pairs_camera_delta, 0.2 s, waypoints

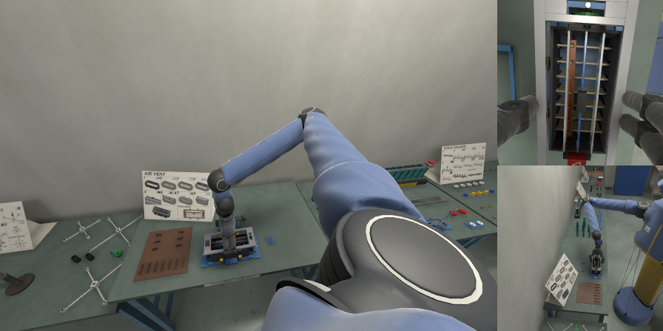R -93 355 802, 0 80 60, 17 59 -79, 93, tips 0 -59 177, 15 57 178, -15 57 178. Base. Camera 873, 0 -80 -60

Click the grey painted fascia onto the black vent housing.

position x=-2 y=+14 z=+7 rotation rx=-0.2 ry=+0.1 rz=+0.4 grip=-15 thumb thumb_x=+0 thumb_y=+32 thumb_z=-5 index index_x=+0 index_y=-28 index_z=-3 middle middle_x=+0 middle_y=-29 middle_z=-3 | base forward=+0 left=+0 turn_left=+0.0
